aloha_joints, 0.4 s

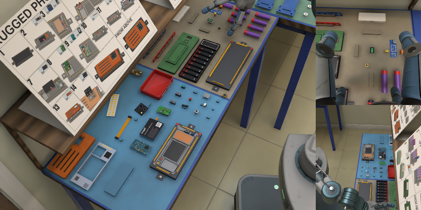R joints 113 -47 37 72 -32 41 119, 358 -608 92, 53 -20 -82, -80 -43 -41, 160, tips 0 -94 158, 93 0 157, 0 93 157, -93 0 157. Torso joints 484. Base. Camera 434 551 1061, 12 -58 -81, -99 -10 -8
[1.973, -0.827, 0.645, 1.248, -0.553, 0.713, 2.075, 1.00, 0.000, -0.094, 0.158, 0.093, 0.000, 0.157, 0.000, 0.093, 0.157, -0.093, 0.000, 0.157, 0.484, 0.000, 0.000, 0.000]

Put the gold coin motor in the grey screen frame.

[1.961, -0.810, 0.657, 1.231, -0.515, 0.696, 2.090, 1.00, 0.000, -0.093, 0.158, 0.093, 0.000, 0.157, 0.000, 0.093, 0.158, -0.093, 0.000, 0.157, 0.484, 0.000, 0.000, 0.000]
